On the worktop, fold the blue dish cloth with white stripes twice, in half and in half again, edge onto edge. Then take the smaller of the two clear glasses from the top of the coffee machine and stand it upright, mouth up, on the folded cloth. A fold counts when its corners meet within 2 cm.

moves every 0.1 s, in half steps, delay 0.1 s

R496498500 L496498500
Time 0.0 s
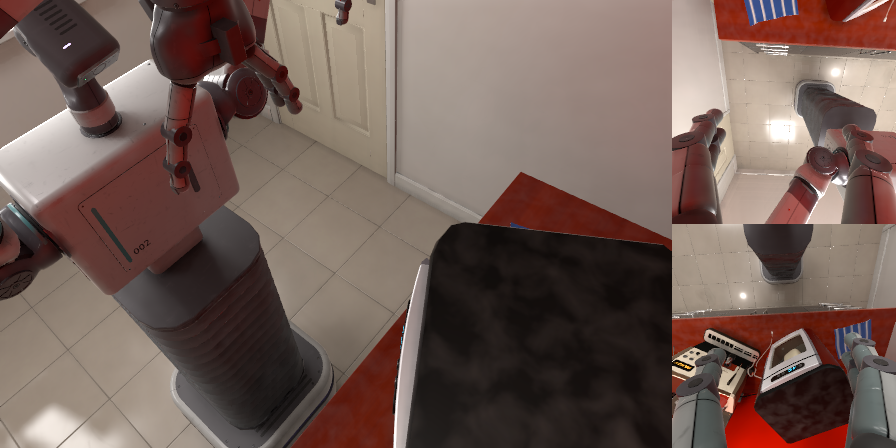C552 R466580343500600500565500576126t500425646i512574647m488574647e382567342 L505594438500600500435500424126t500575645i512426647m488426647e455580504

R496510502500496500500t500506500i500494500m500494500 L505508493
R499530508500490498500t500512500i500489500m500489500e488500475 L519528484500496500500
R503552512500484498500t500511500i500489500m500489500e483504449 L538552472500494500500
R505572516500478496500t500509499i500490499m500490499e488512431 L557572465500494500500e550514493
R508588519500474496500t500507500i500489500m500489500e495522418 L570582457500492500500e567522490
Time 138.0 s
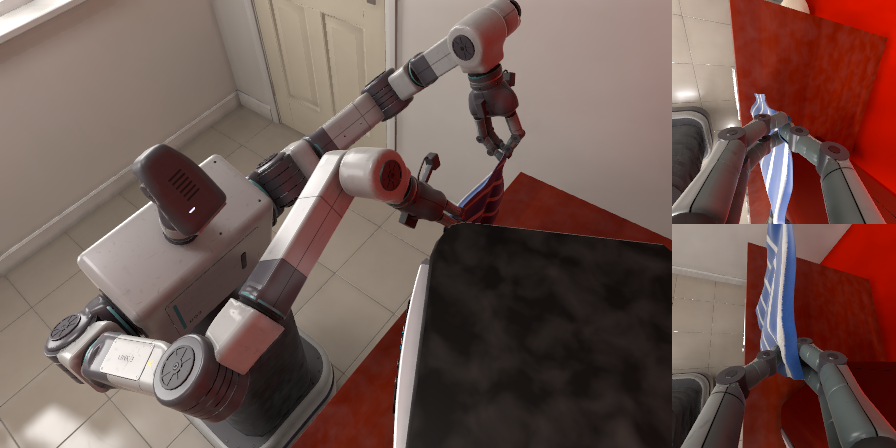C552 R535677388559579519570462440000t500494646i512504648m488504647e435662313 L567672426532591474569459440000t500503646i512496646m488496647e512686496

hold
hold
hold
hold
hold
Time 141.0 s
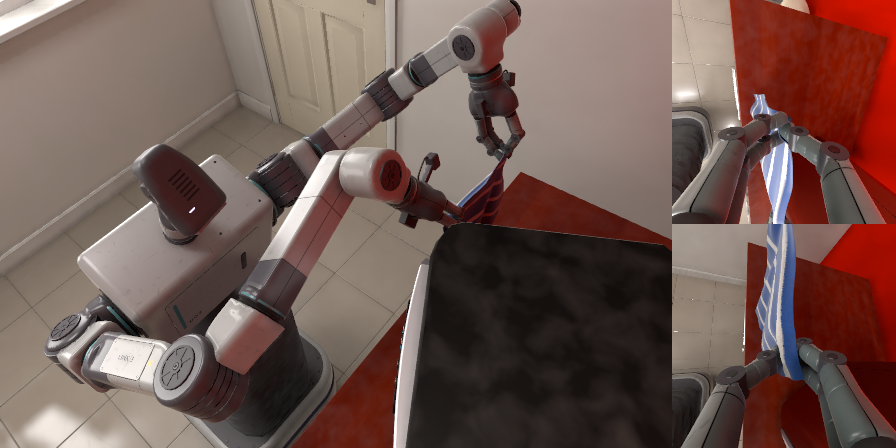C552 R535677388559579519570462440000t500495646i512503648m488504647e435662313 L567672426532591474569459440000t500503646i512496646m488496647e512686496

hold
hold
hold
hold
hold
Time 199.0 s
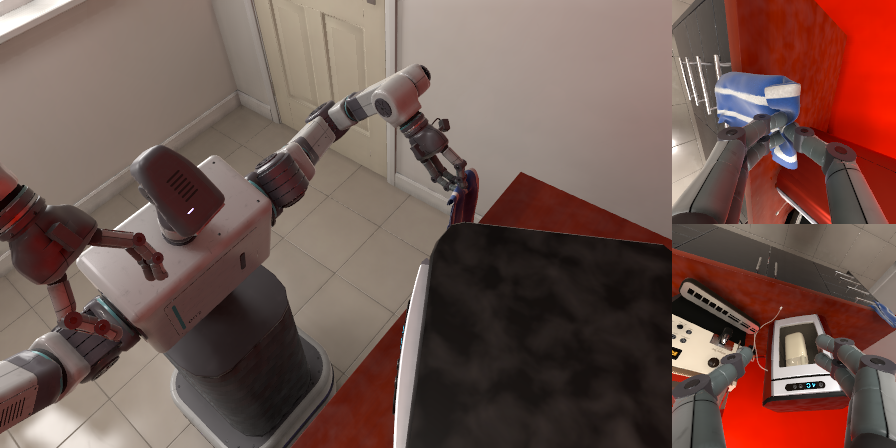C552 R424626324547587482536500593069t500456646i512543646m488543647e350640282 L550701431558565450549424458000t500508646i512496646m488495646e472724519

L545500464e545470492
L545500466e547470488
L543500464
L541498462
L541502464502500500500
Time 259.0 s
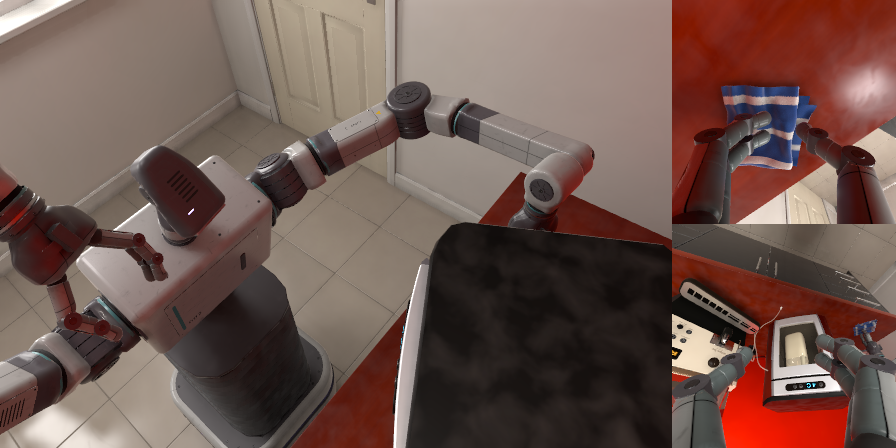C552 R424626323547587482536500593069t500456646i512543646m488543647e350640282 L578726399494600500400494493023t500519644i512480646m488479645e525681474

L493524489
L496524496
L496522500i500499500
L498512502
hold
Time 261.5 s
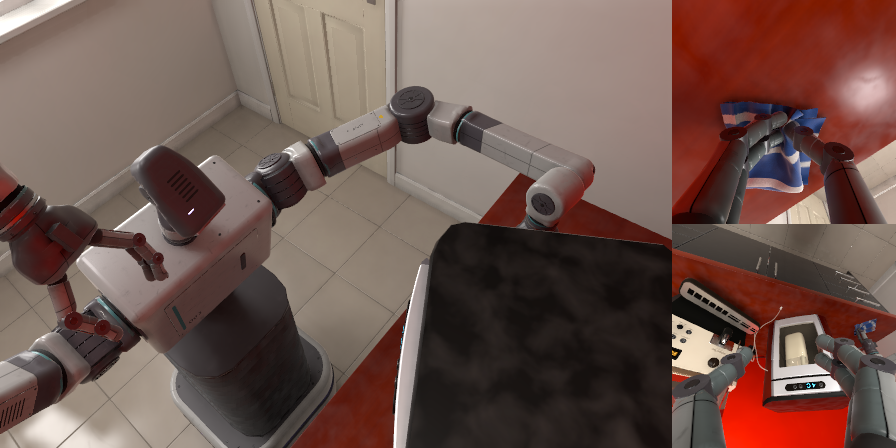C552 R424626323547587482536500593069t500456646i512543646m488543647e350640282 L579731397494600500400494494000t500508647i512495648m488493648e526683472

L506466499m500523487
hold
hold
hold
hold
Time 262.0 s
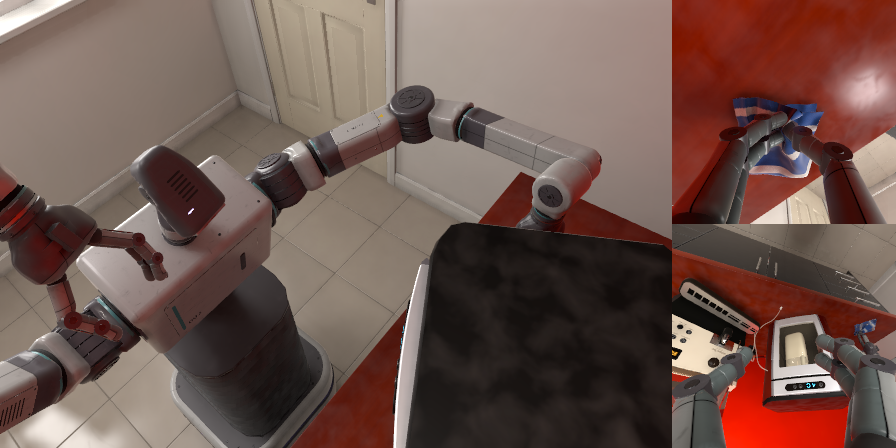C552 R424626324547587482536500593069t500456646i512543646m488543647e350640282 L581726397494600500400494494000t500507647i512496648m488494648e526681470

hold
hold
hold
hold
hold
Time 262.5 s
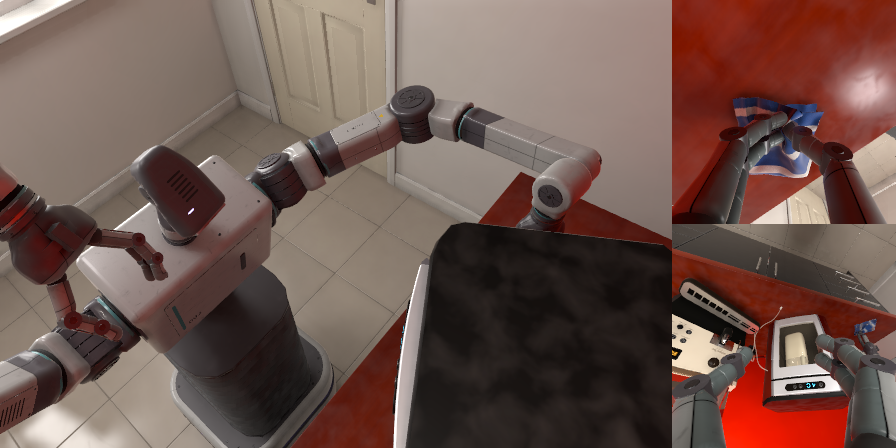C552 R424626324547587482536500593069t500456646i512543646m488543647e350640282 L581726397494600500400494494000t500507647i512496648m488494648e526681470

hold
hold
hold
hold
hold
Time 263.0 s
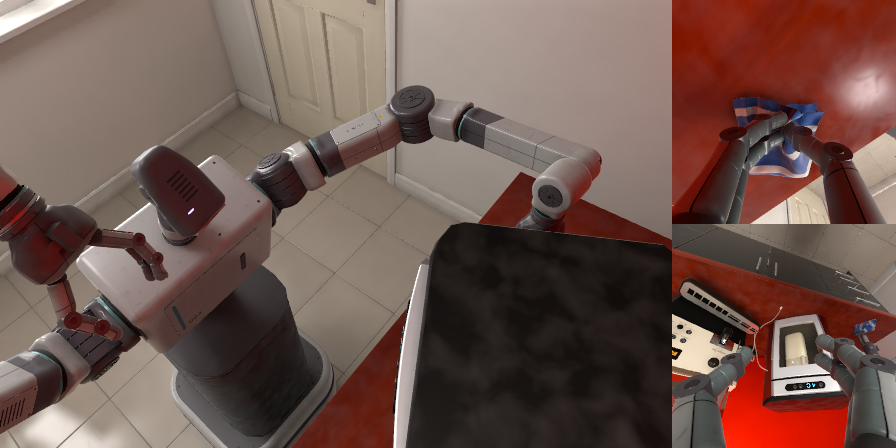C552 R424626324547587482536500593069t500456646i512543646m488543647e350640282 L581726397494600500400494494000t500507647i512496648m488494648e526681470

hold
hold
hold
hold
hold
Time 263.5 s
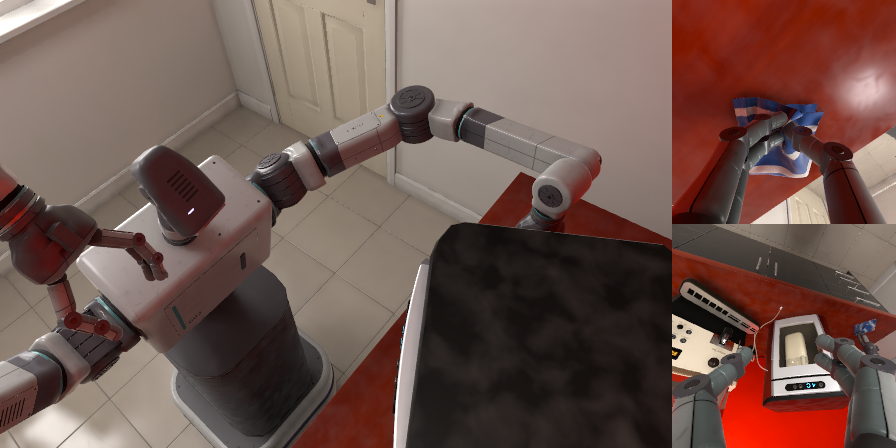C552 R424626324547587482536500593069t500456646i512543646m488543647e350640282 L581726397494600500400494494000t500507647i512496648m488494648e526681470

L504478502500504504500
L511462505501506506500
L512454505499508508500
L511458505499508508500
L501466506501508514500
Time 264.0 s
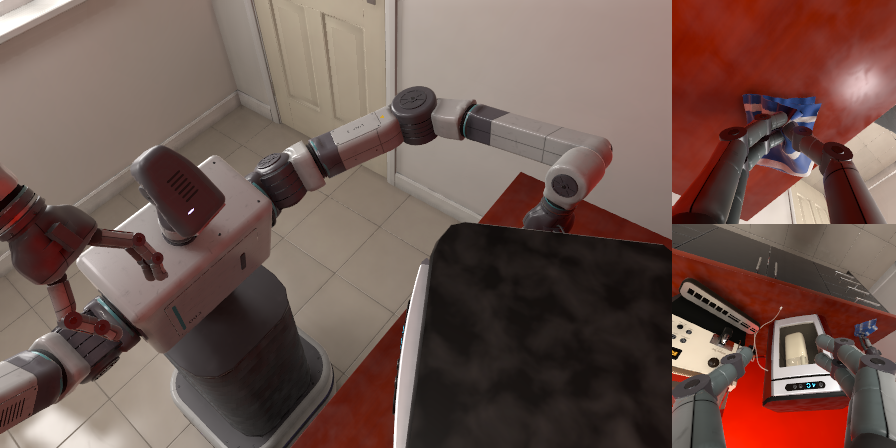C552 R424626324547587482536500593069t500456646i512543646m488543647e350640282 L583719397489599499401489499000t500507647i512496648m488494648e527679467

L488478505502510520500
L478494502500508522500
L472506501500506520500
L468514503501504516500e500504498
L470516505501504510500
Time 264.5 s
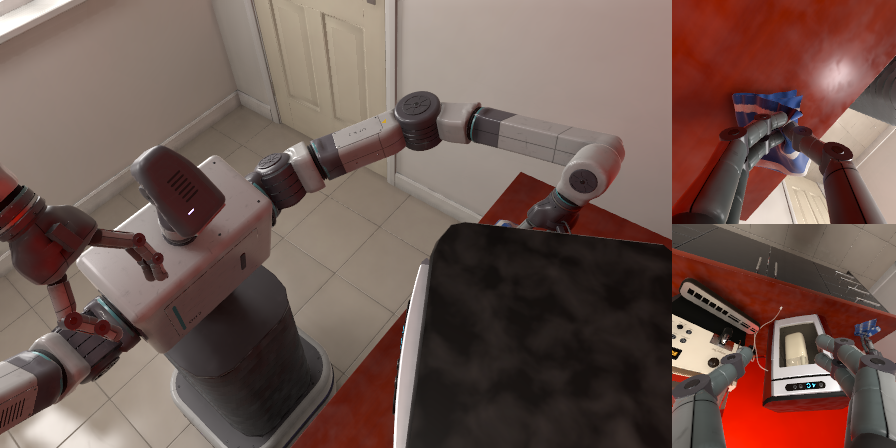C552 R424626323547587482536500593069t500456646i512543646m488543647e350640282 L579718398472596501404472505000t500507647i512496647m488494648e528679462

L472516503
L474518502
L476518500
L476518500
L482510500
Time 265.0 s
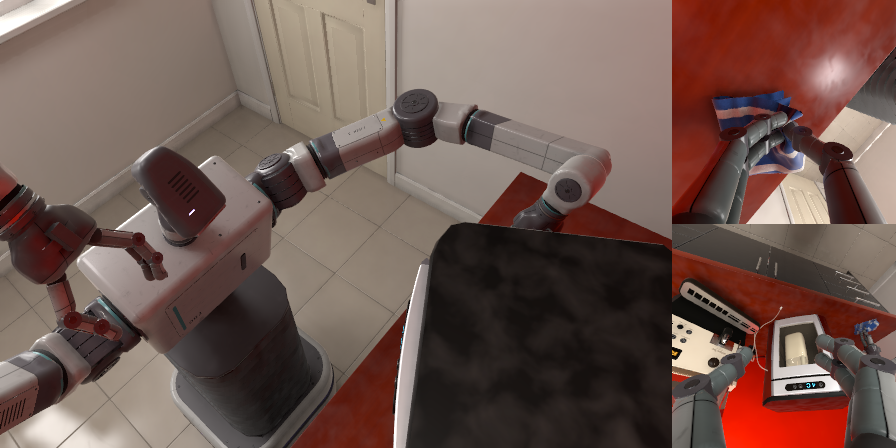C552 R424626324547586482536500593069t500456646i512543646m488543647e350640282 L573723399470595502405470506000t500507647i512496647m488494648e527681466

hold
hold
hold
hold
hold
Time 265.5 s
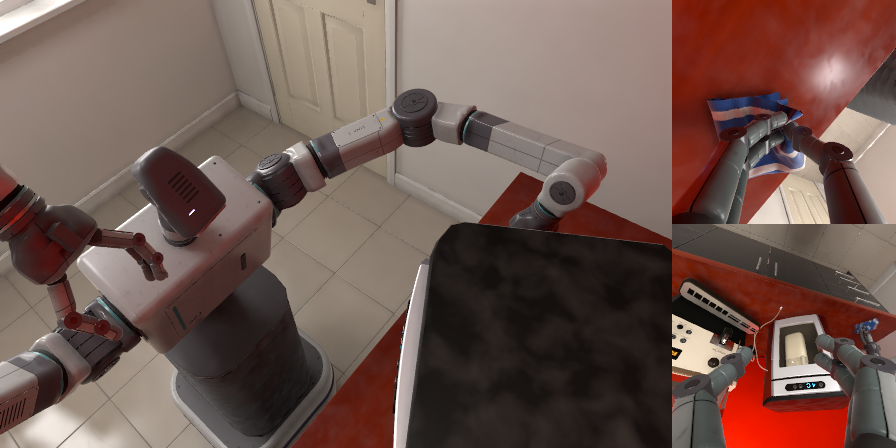C552 R424626324547587482536500593069t500456646i512543646m488543647e350640282 L572724399469595502405469506000t500507647i512496647m488494648e527682468

hold
hold
hold
hold
hold
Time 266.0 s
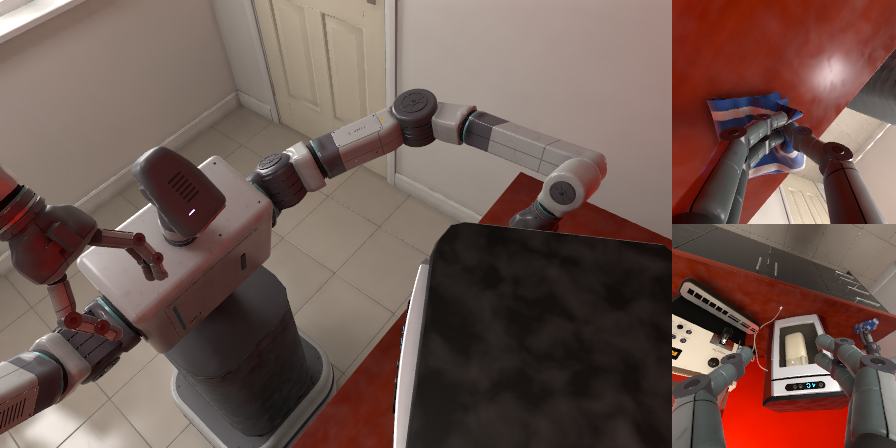C552 R424626324547587482536500593069t500456646i512543646m488543647e350640282 L572724399469595502405469506000t500507647i512496647m488494648e527682468

hold
hold
hold
hold
L504494500500510502500
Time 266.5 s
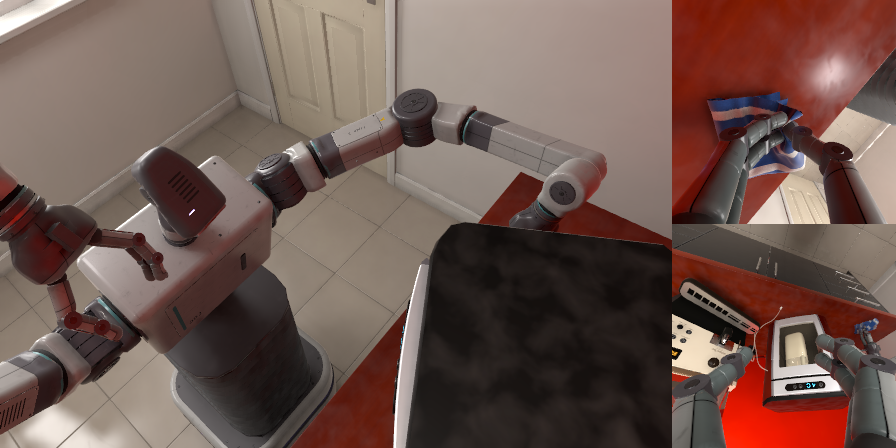C552 R424626324547587482536500593069t500456646i512543646m488543647e350640282 L572724399469595502405469506000t500507647i512496647m488494648e527682468

L508492499500522504500
L510492497500528504500
L510494497502528504500
L506500499502522504500
L502508500500514502500
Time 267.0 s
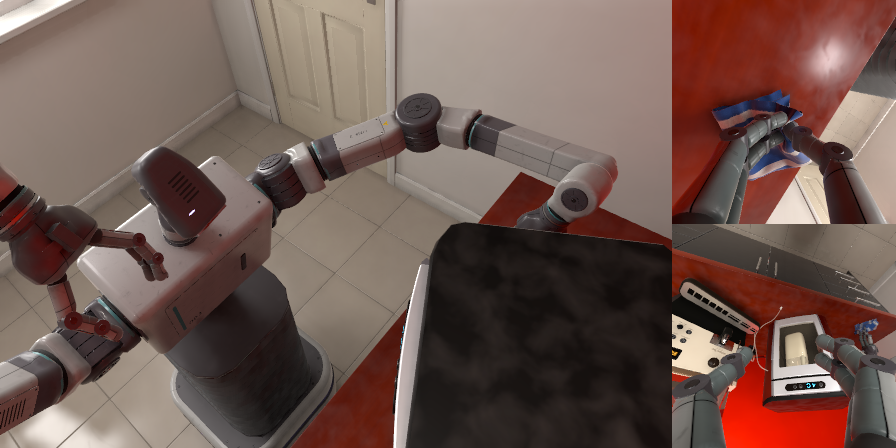C552 R424626323547587482536500593069t500456646i512543646m488543647e350640282 L574724399467594509409466524000t500507647i512496648m488494648e529681462

L500516502500508502500
L498518502502506502500
L498518500502506504500
L498516500
L498508500500502502500
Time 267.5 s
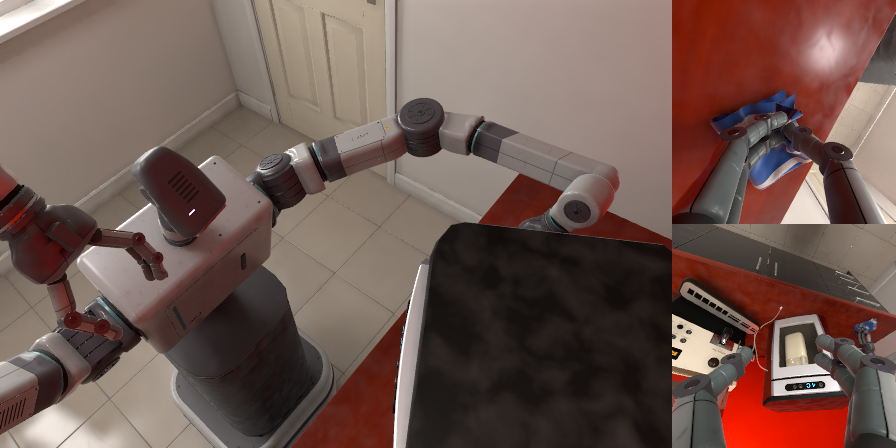C552 R424626324547587482536500593069t500456646i512543646m488543647e350640282 L575729399465593512412463531000t500507647i512496648m488494648e530682460

hold
L496496500
hold
hold
hold
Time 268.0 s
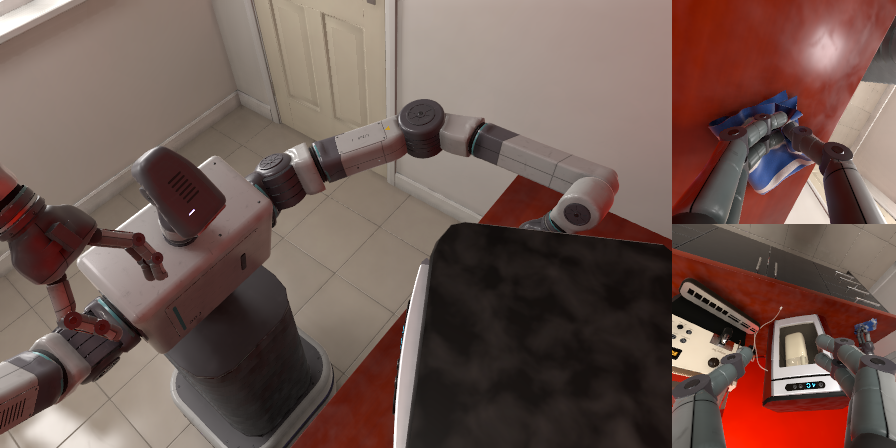C552 R424626324547587482536500593069t500456646i512543646m488543647e350640282 L575730399465593513413462531000t500507647i512496648m488494648e530683459

hold
hold
hold
hold
hold
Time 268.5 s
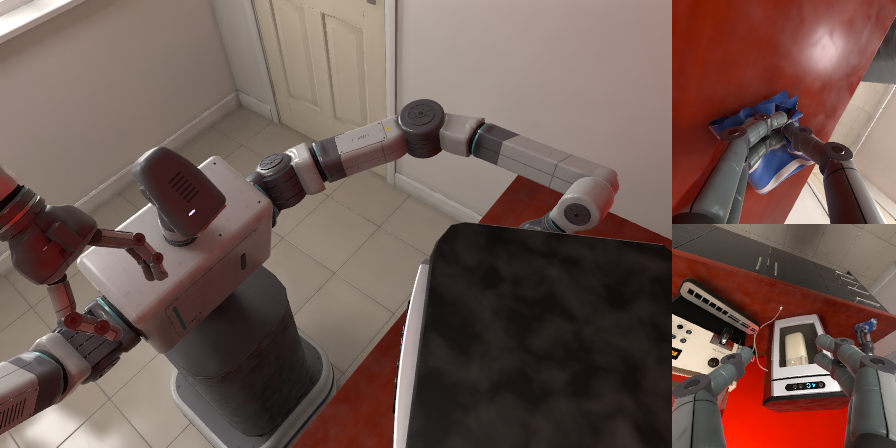C552 R424626324547587482536500593069t500456646i512543646m488543647e350640282 L575730399465593513413462531000t500507647i512495648m488494648e530683459

hold
hold
hold
hold
hold
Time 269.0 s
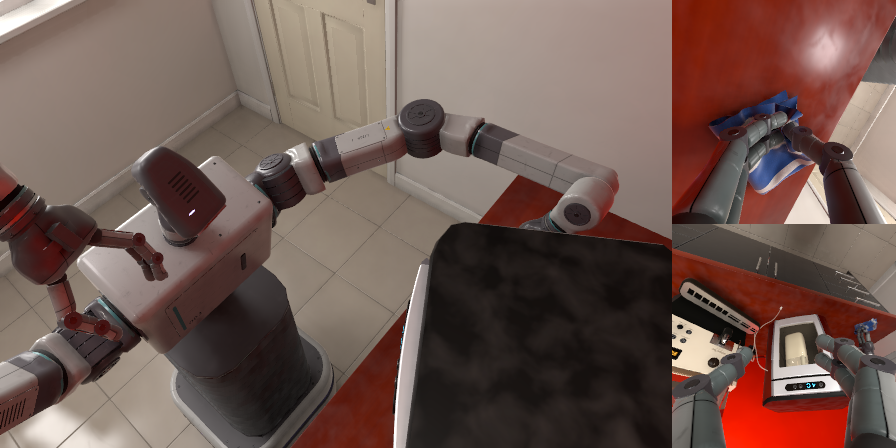C552 R424626324547587482536500593069t500456646i512543646m488543647e350640282 L575730399465593513413462531000t500507647i512495648m488494648e530683459

hold
hold
hold
hold
hold
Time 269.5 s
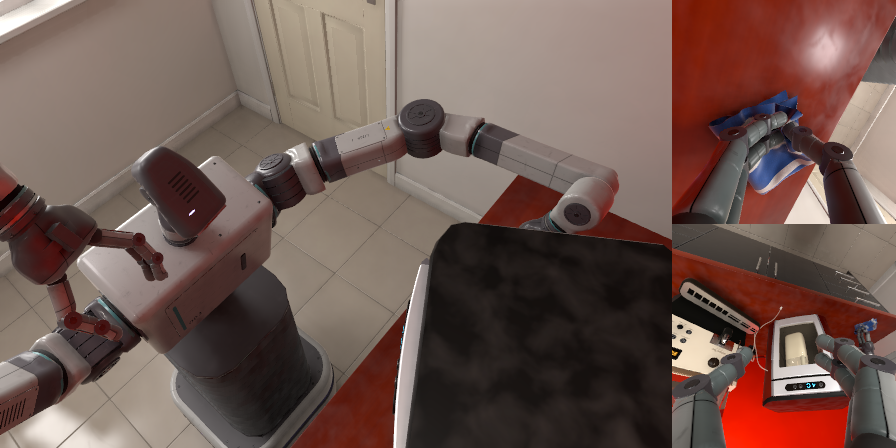C552 R424626324547587482536500593069t500456646i512543646m488543647e350640282 L575730399465593513413462531000t500507647i512495648m488494648e530683459

hold
hold
hold
hold
hold
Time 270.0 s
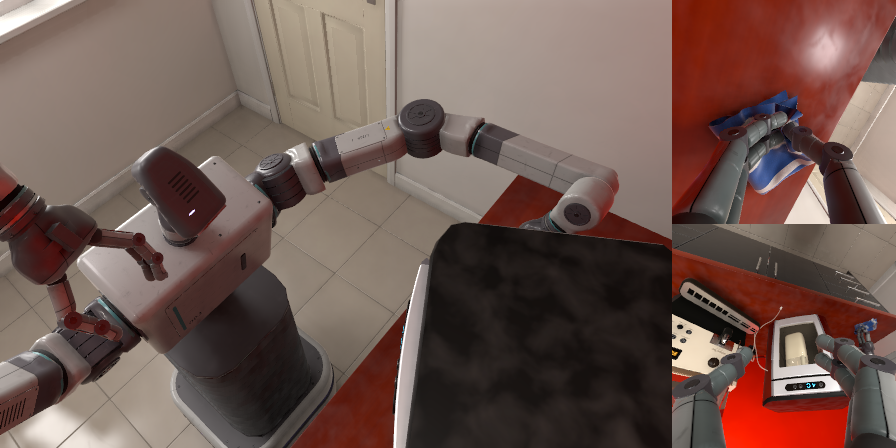C552 R424626324547587482536500593069t500456646i512543646m488543647e350640282 L575730399465593513413462531000t500507647i512495648m488494648e530683459

hold
hold
hold
hold
hold
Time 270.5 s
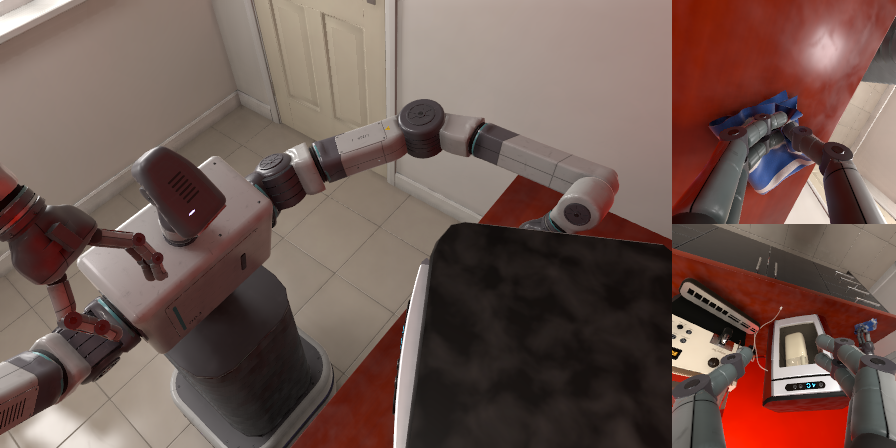C552 R424626324547587482536500593069t500456646i512543646m488543647e350640282 L575730399465593513413462531000t500507647i512495648m488494648e530683459

hold
hold
hold
hold
hold
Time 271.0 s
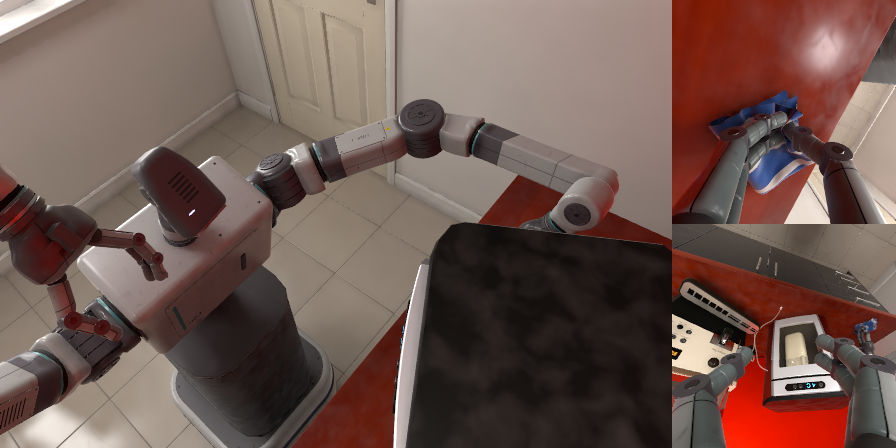C552 R424626324547587482536500593069t500456646i512543646m488543647e350640282 L575730399465593513413462531000t500507647i512495648m488494648e530683459

hold
hold
hold
hold
hold
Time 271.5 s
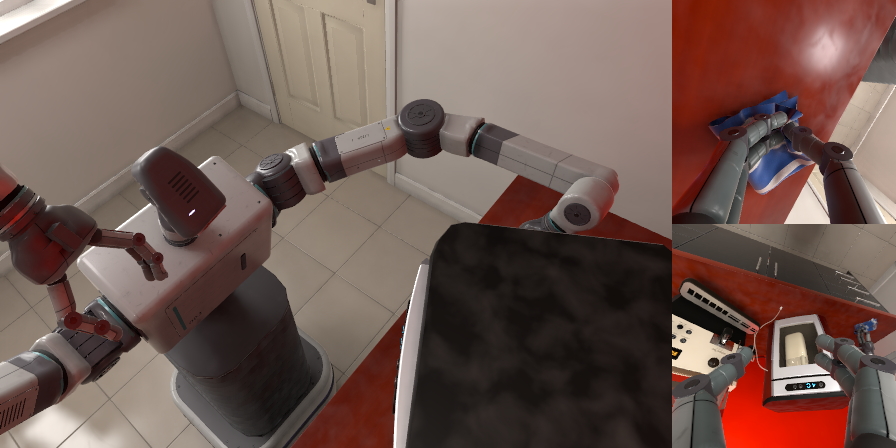C552 R424626324547587482536500593069t500456646i512543646m488543647e350640282 L575730399465593513413462531000t500507647i512495648m488494648e530683459

hold
hold
hold
L498500500500492500500
L500504500500484502500
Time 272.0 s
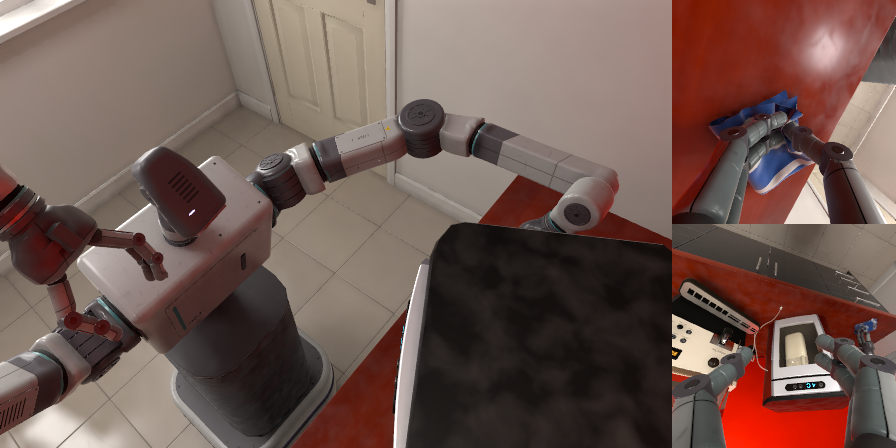C552 R424626324547587482536500593069t500456646i512543646m488543647e350640282 L575730399465593512413462531000t500507647i512495648m488494648e530683459

L504508498500480504500
L506508495500478504500
L504508496500480502500
L500504498500484502500
L498500500
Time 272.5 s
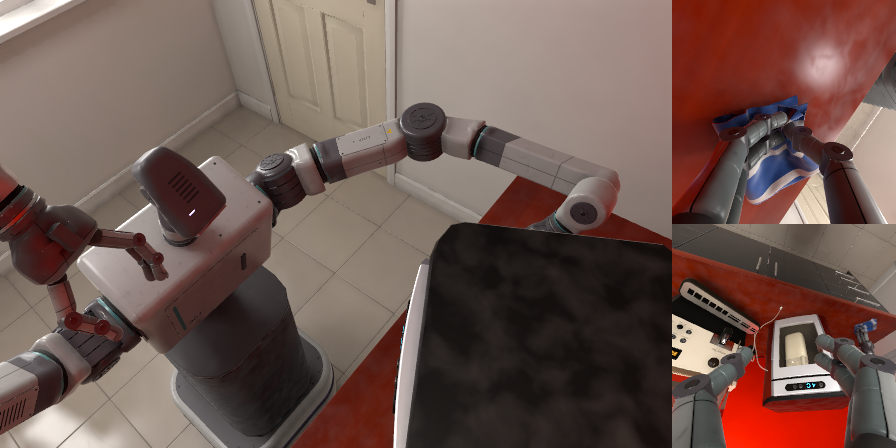C552 R424626323547587482536500593069t500456646i512543646m488543647e350640282 L576732398460592506410460514000t500507647i512496648m488494648e530685459

hold
hold
hold
L488494503t500472482i500522488m500521488
L482492504t500483489i500511492m500512492
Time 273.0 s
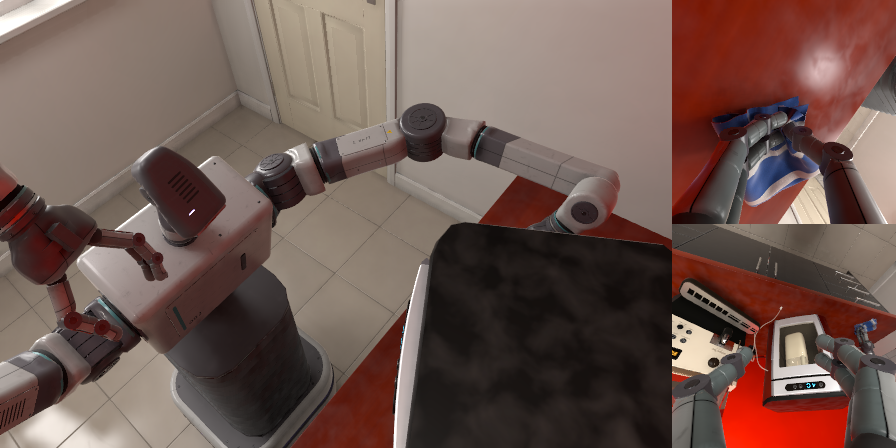C552 R424626324547587482536500593069t500456646i512543646m488543647e350640282 L576733398460591505409459512000t500507647i512496648m488494648e530685459

L484488503t500503497i500494498m500495498
L492482501t500516499i500483499m500484499
L500470498t500518500i500481500m500483500
L504458500e498478482
L503454506500498496500t500505500i500494500m500495500e495478494
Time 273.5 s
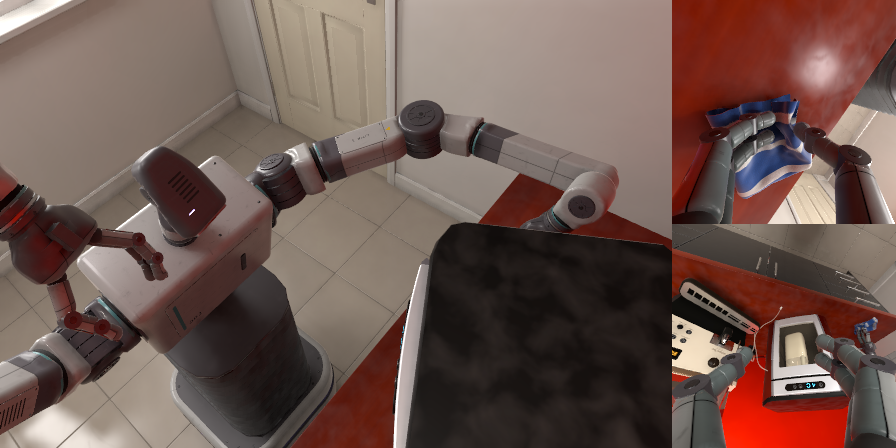C552 R424626324547587482536500593069t500456646i512543646m488543647e350640282 L575728398460591505409459513025t500522645i512480646m488479646e530684460

L497458514501496492500m500499500
L492472525501492484500
L489476529500488474500
L485482535499486470500
L483484538499484470500
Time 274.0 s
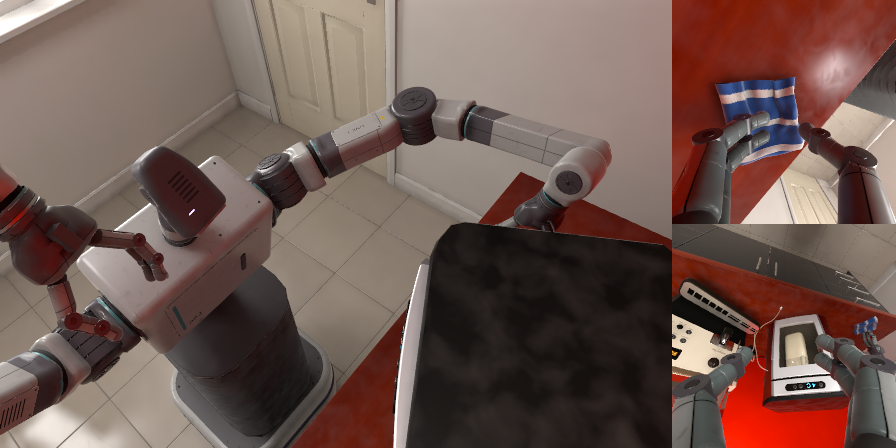C552 R424626324547587482536500593069t500456646i512543646m488543647e350640282 L574721404473596503404473506031t500524645i512477646m488477646e527681468

L481484538499484468500
L481486536499486470500
L487488529500488476500
L492490523499492484500
L495494512499496492500
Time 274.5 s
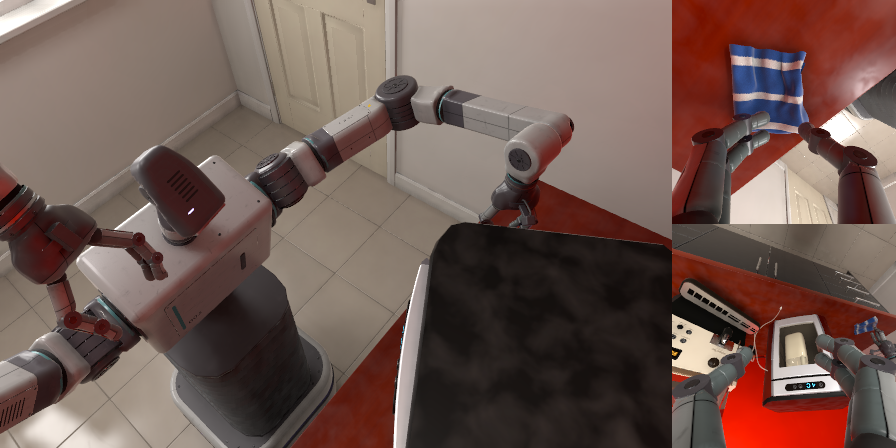C552 R424626324547587482536500593069t500456646i512543646m488543647e350640282 L572718413498600500400498494031t500524645i512477646m488477646e519684485

L496496504
hold
hold
L494498501500472500500t500503500i500497500m500497500
L490500503500440500500
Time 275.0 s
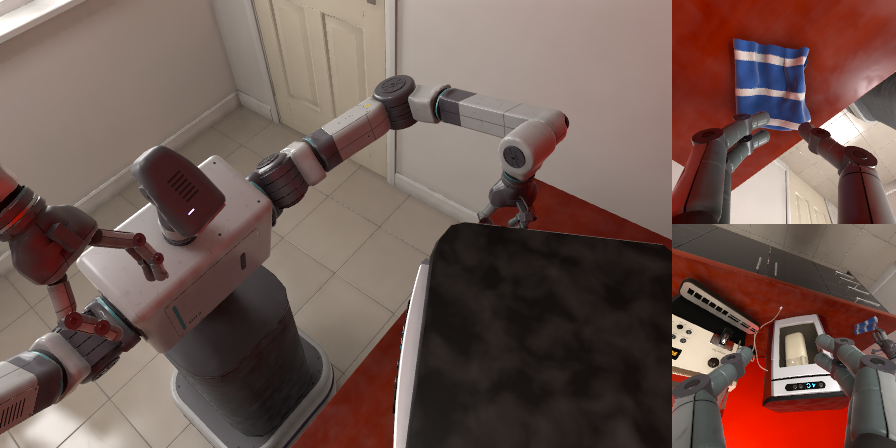C552 R424626323547587482536500593069t500456646i512543646m488543647e350640282 L572718414500600500400500491031t500524645i512476646m488477646e518685487

L490500505500416500500
L490498503500406500500
L490500501500400500500e498494498
L490502501500396500500
L490500503500396500500
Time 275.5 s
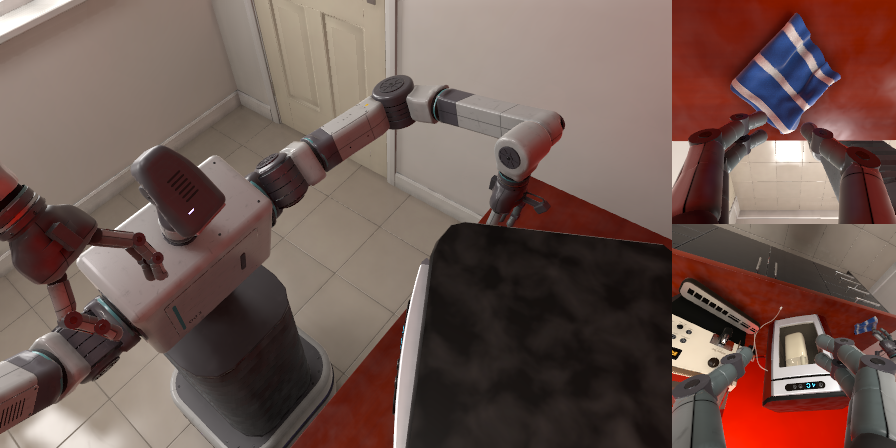C552 R424626324547587482536500593069t500456646i512543646m488543647e350640282 L570719415500600500438500422036t500527645i512474646m488474646e518686489

L490502505500398500500
L490500505500400500500
L490500503500398500500
L488500501498398498500
L488500501498400498500e494498503
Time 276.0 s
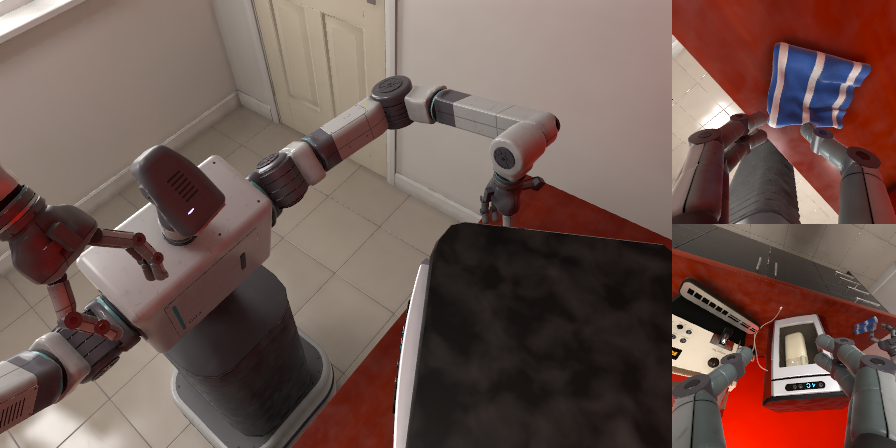C552 R424626324547587482536500593069t500456646i512543646m488543647e350640282 L568720416500600500526500403036t500527645i512474646m488474646e517687490

L488500501498396498500
L490500501498396498500
L492502503498398498500
L492502503500400498500
L492504503500416498500
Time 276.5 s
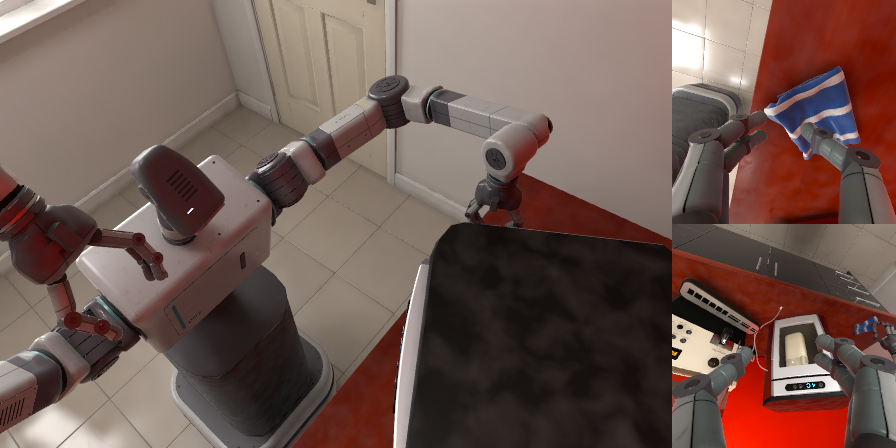C552 R424626324547587482536500593069t500456646i512543646m488543647e350640282 L566721416503600499593497463036t500527645i512474646m488474646e515689492

L494508501498438498500
L494514501498466498500
L494522503
L496526500
L498526498
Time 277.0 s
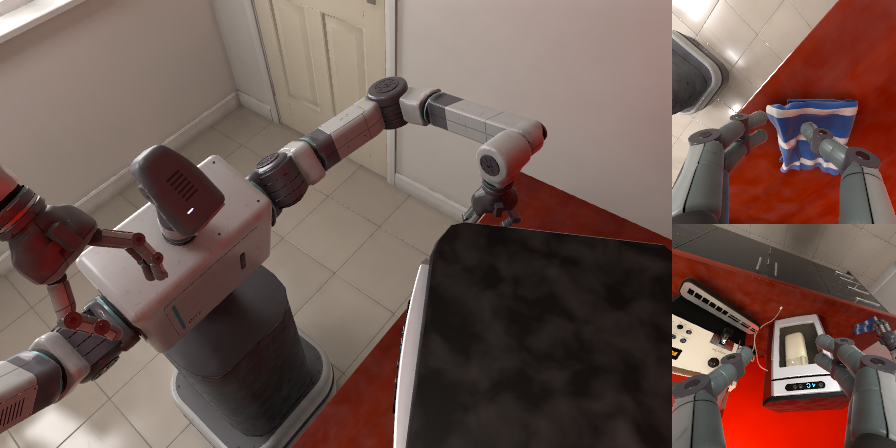C552 R424626324547587482536500593069t500456646i512543646m488543647e350640282 L565726417504600500600496501036t500527645i512474646m488474646e514690494

L498526496
L498526498
L498516500
hold
L498496500500500500500
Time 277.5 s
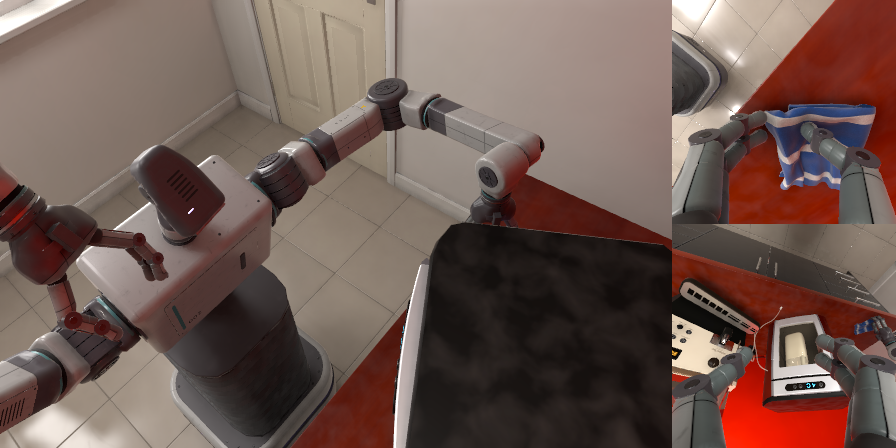C552 R424626324547587482536500593069t500456646i512543646m488543647e350640282 L565733416504600500600496500036t500527645i512474646m488474646e514692495

hold
Lt500498500i500502500m500502500
L506496499t500496500i500504500m500505500
L516496501t500496500
L518496500t500496500i500504500m500504500
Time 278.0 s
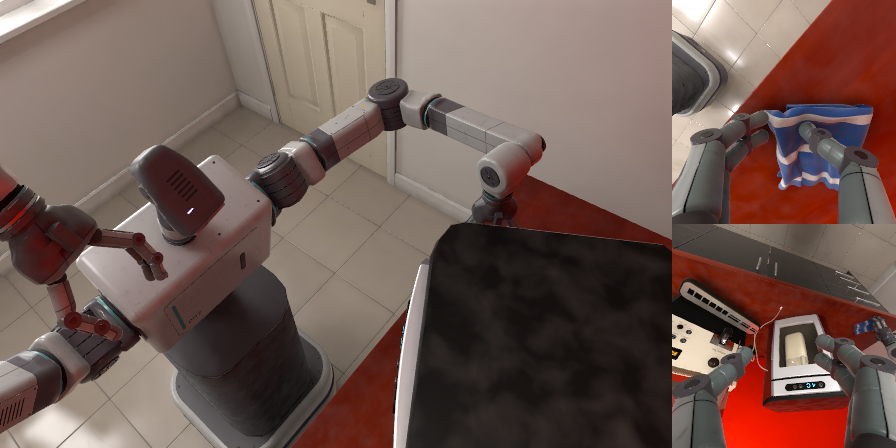C552 R424626324547587482536500593069t500456646i512543646m488543647e350640282 L567732416504600500600496500031t500525645i512476646m488477646e514692494

L514496501t500496500i500504500m500504500
L506496501t500496500m500504500
Lt500496500i500504500m500504500
Lt500496500i500504500m500504500
Lt500496500m500504500
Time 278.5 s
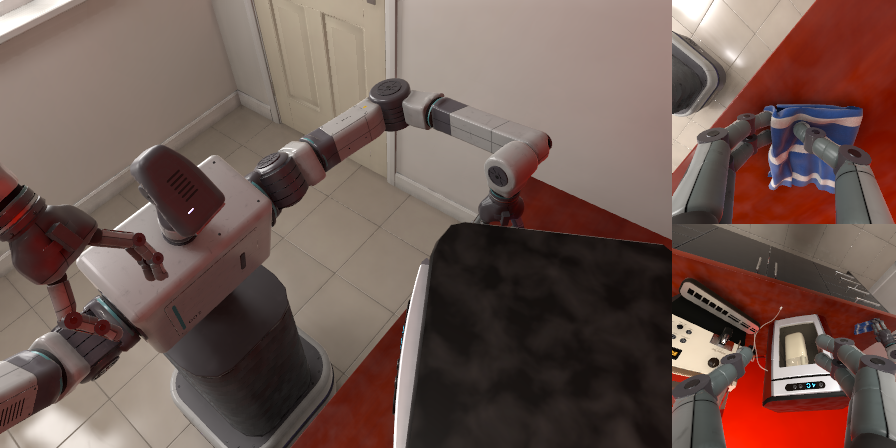C552 R424626324547587482536500593069t500456646i512543646m488543647e350640282 L570732416504600500600496500020t500519645i512481646m488482646e515691493

Lt500496500i500504500m500504500
Lt500496500i500504500m500505500
Lt500496500m500505500
Lt500496500i500504500m500505500
Lt500496500i500504500m500505500
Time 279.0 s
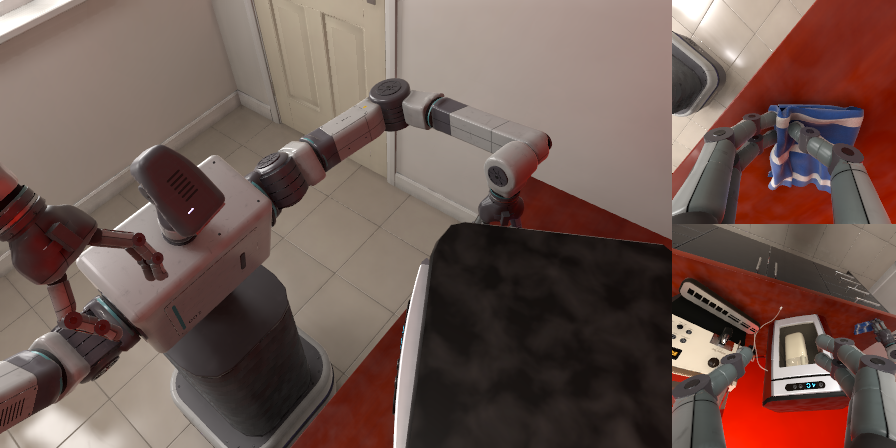C552 R424626324547587482536500593069t500456646i512543646m488543647e350640282 L570732416504600500600496500008t500513645i512486646m488489646e515691493

Lt500496500i500504500m500505500
Lt500496500i500504500m500505500
Lt500496500i500504500m500505500
Lt500495500i500504500m500506500
Lt500494500i500505500m500507499
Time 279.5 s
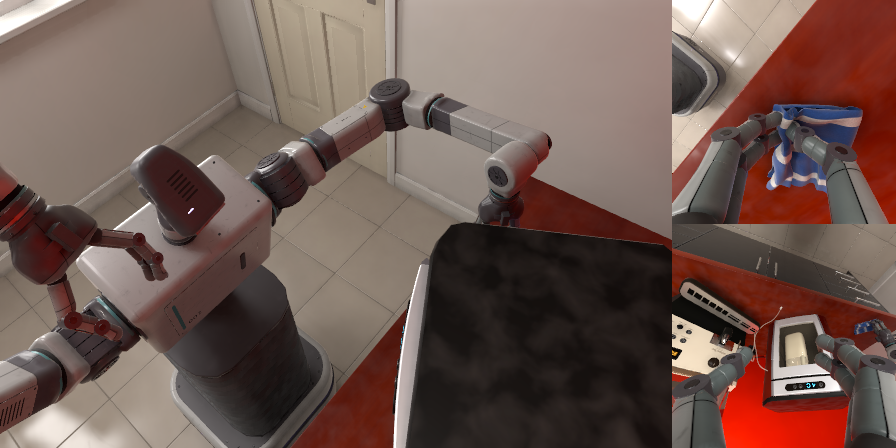C552 R424626324547587482536500593069t500456646i512543646m488543647e350640282 L570732416504600500600496500000t500509646i512491647m488494648e515691493

Lt500498499i500505500
Li500506499m500504498
Li500507499
Lt500486494i500508496m500511495
Lt500477488i500514492m500518491
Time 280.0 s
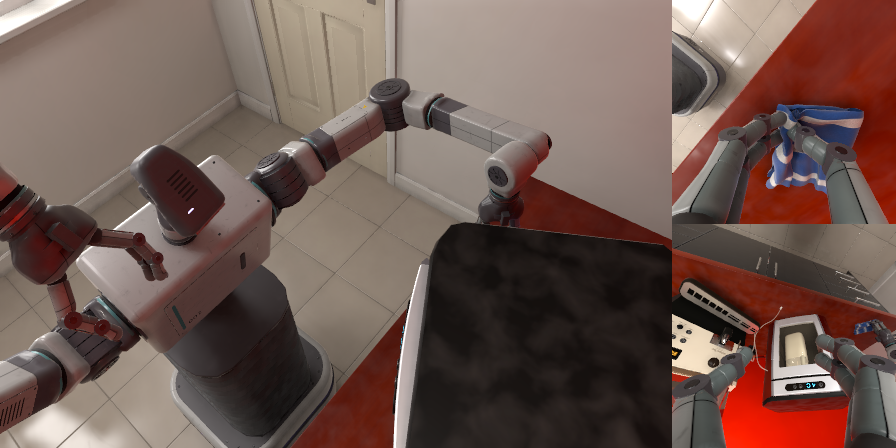C552 R424626324547587482536500593069t500456646i512543646m488543647e350640282 L570732416504600500600496500000t500510647i512495648m488495648e515691493

Lt500470482i500520488m500524487
hold
hold
hold
L500492500
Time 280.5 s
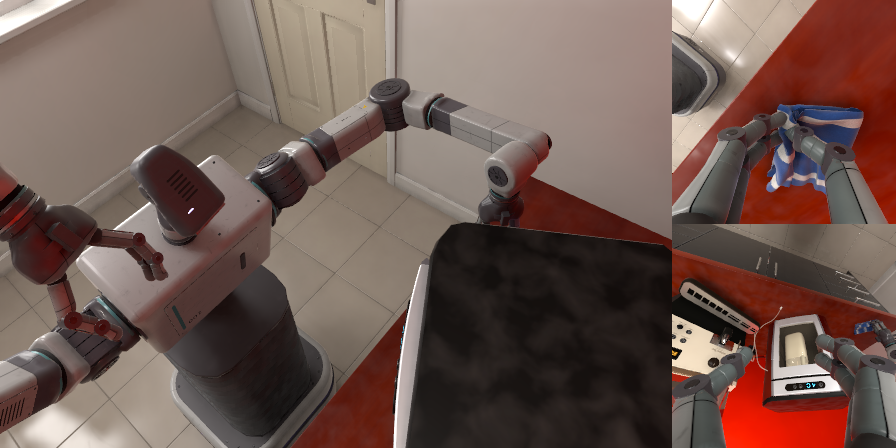C552 R424626324547587482536500593069t500456646i512543646m488543647e350640282 L570732416504600500600496500000t500508646i512495647m488495648e515691493

L504490500e507488491
L508492499500500498500e507490491
L508498499500500496500e505494493
L504508502e506500495
L502508500e504500496
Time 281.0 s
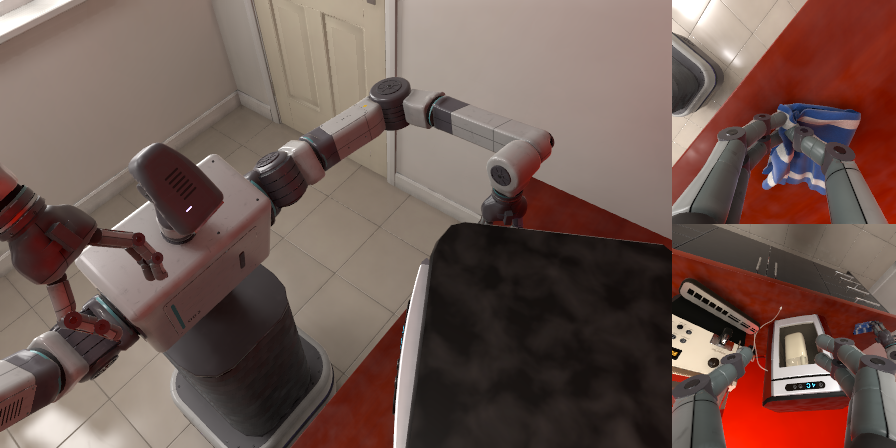C552 R424626324547587482536500593069t500456646i512543646m488543647e349640282 L572732416505600500600495500000t500508646i512495647m488495648e516690492

L498506500e504500496
Le504498496
hold
L498498500
Lt500472483i500519489
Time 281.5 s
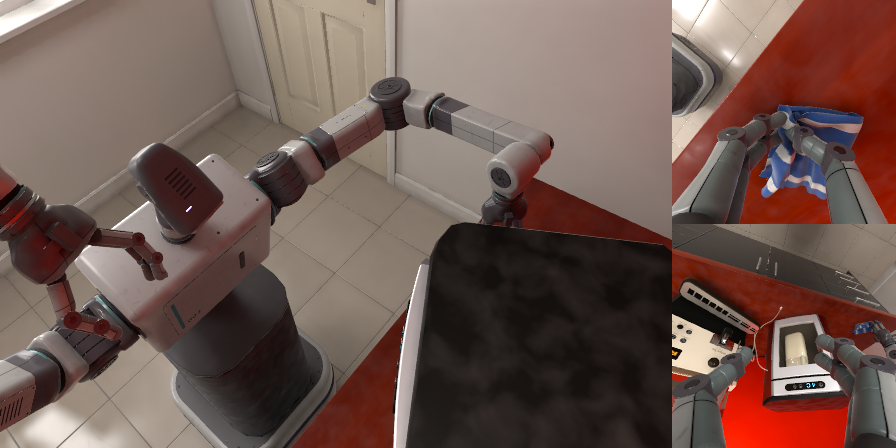C552 R424626324547586482536500593069t500456646i512543646m488543647e349640282 L572733416505600500600495500000t500508646i512495647m488495648e515690493

L504500498t500482489i500510493m500514492
L510500497500500502500t500502497i500493499m500495498
L514500499500500504500t500517499i500481500m500482499
L514498499t500520501i500480501m500479500
L510496499500500502500t500516501i500483501m500483500
